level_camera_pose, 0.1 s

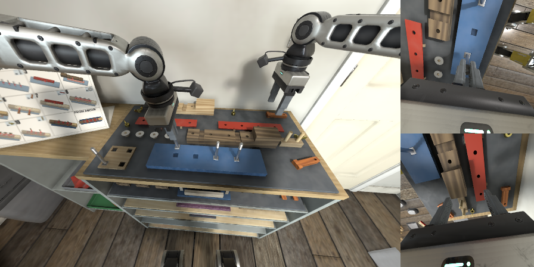R 261 257 398, 0 100 0, 7 0 100, 70. L -80 284 282, 8 99 7, -7 8 -99, 9. Base. Head 0 45. Camera 421, 0 71 71, 100 0 0
R565564349500600500507500600070 L480571320508599507493508401009 B500500500 E500500

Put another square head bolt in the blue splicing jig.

L492573319510599509493509401000
